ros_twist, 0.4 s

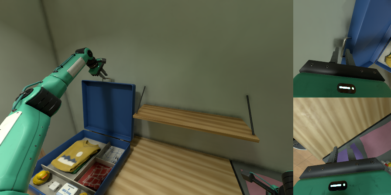R 455 -264 191, 18 0 -98, 91 -38 16, 30. L 808 613 563, 71 -1 -71, -71 -1 -71, 22. Base. Head 20 20. Camera 143 33 694, 88 32 -35, 34 -94 0

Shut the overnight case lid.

right_twist: {linear: {x: 0.000, y: 0.000, z: 0.000}, angular: {x: 0.00, y: 0.00, z: 0.00}}
right_gripper: {position: 0.030}
left_twist: {linear: {x: 0.043, y: 0.002, z: -0.043}, angular: {x: 0.00, y: 0.00, z: 0.00}}
left_gripper: {position: 0.022}
cmd_vel: {linear: {x: 0.000, y: 0.000}, angular: {z: 0.000}}
head: {pan: 0.00, tilt: 0.00}
